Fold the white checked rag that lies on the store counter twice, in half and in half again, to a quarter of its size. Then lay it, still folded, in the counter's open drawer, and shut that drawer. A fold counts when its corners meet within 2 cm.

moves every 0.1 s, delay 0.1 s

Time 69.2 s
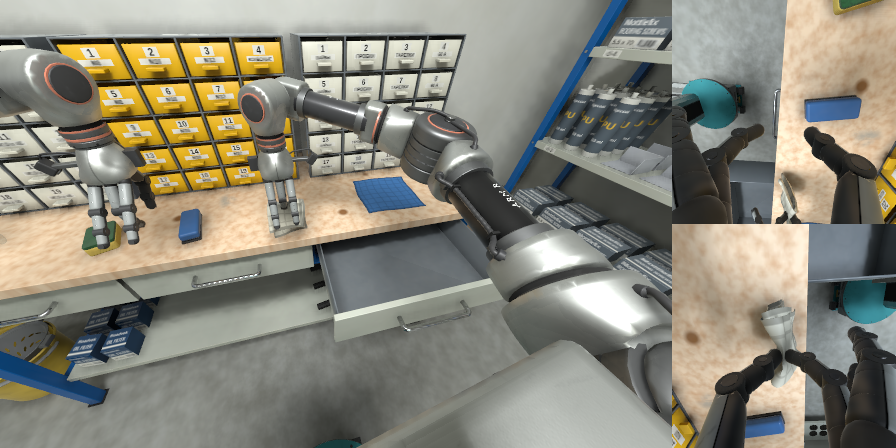C541 R463586368500600500525500403000t500490646i523578645m500508646r477585642e542541348 L397573343500600500476500597046t500533645i523398629m500469647r477397629e368518265

hold
hold
hold
hold
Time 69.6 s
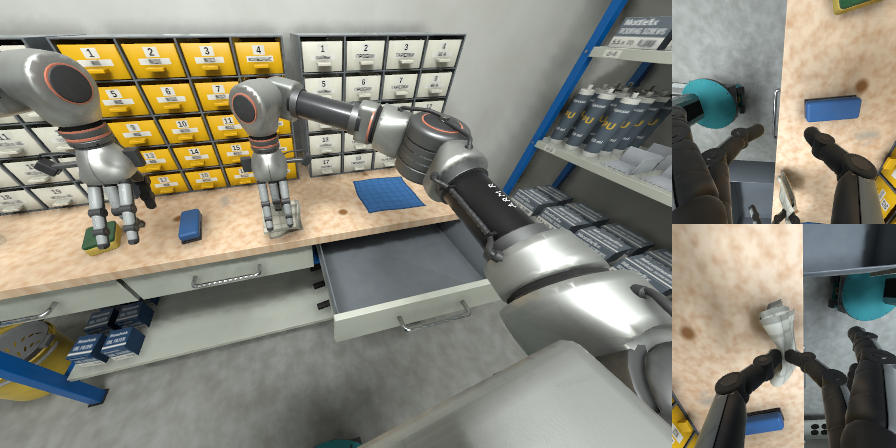C541 R461585367501600500524500403000t500490646i523578645m500508646r477585642e540540347 L397573343500600500476500597046t500533645i523398629m500469647r477397629e368518265

hold
hold
R500499503508500502500
R499498505515500504500
R498497505518500505500
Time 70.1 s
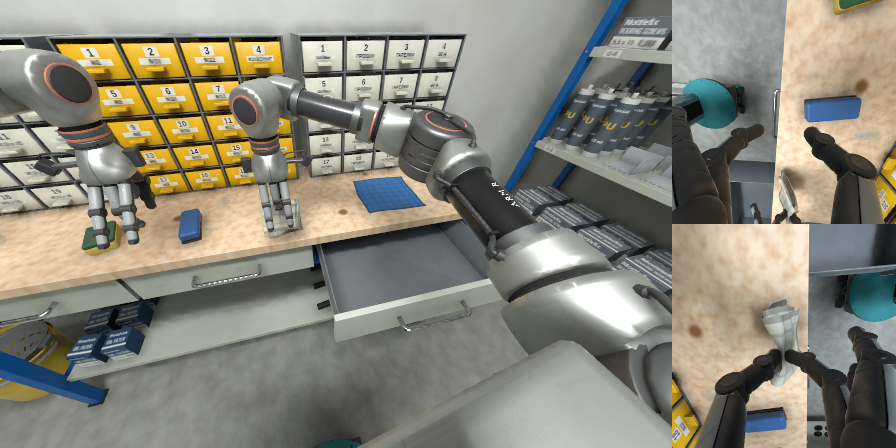C541 R461585368498599511524511404000t500490646i523578645m500508646r477585642e543539348 L397573343500600500476500597046t500533645i523398629m500469647r477397629e368518265

R499498506518500505500
R499499506517500505500
R499499504516500504500
R500501499511500503500
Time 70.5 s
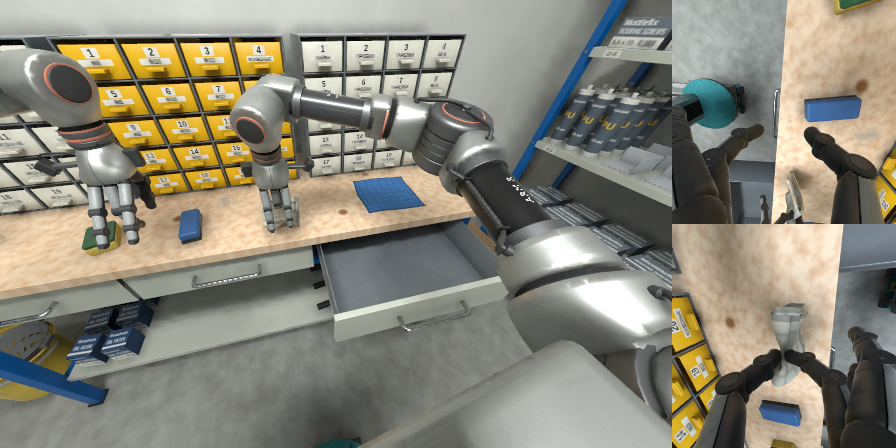C541 R460584371491593537523538410000t500489646i523578645m500507646r477586642e548536348 L397573343500600500476500597046t500533645i523398629m500469647r477397629e368518265

R502503494505500501500
R503506490
R503507488498500500500
R503506488493500499500
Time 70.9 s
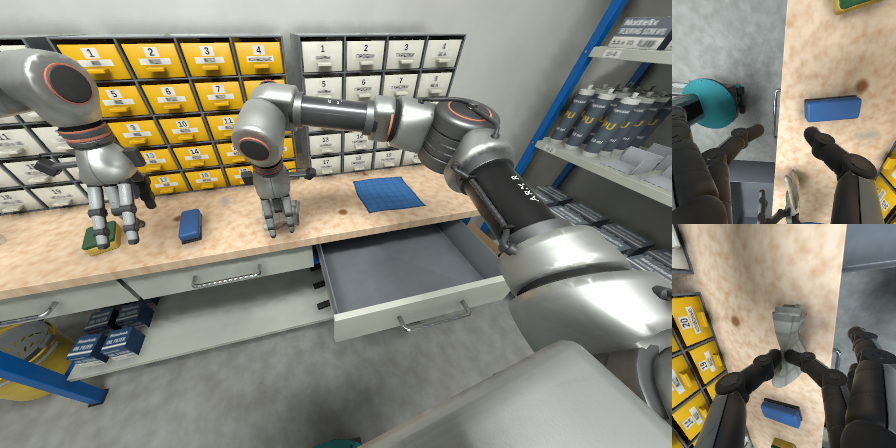C541 R461586368490591541522542412000t500489646i523578645m500507646r477586642e550535348 L397573343500600500476500597046t500533645i523398629m500469647r477397629e368518265

R503505487490500497500
R503506487489500497500
R503506487488500497500
R503505488488500497500
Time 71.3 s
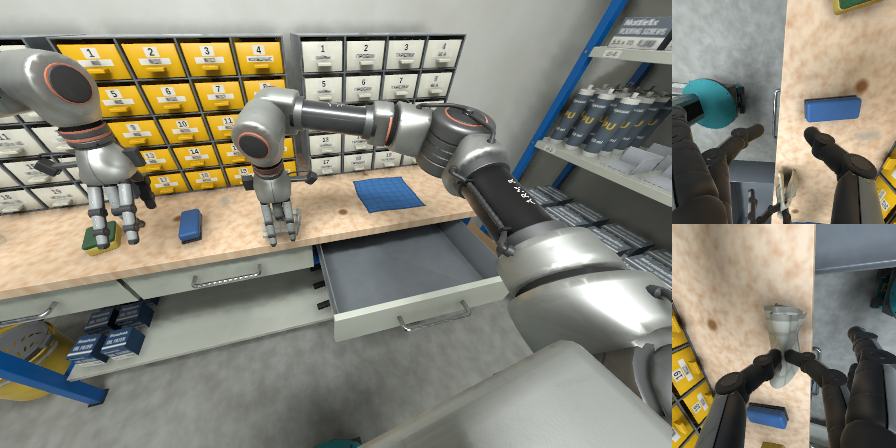C541 R462589362493596527523528407000t500490646i523578645m500507646r477586642e549538348 L397573343500600500476500597046t500533645i523398629m500469647r477397629e368518265

R502504489489500497500
R502503492493500498500
hold
hold
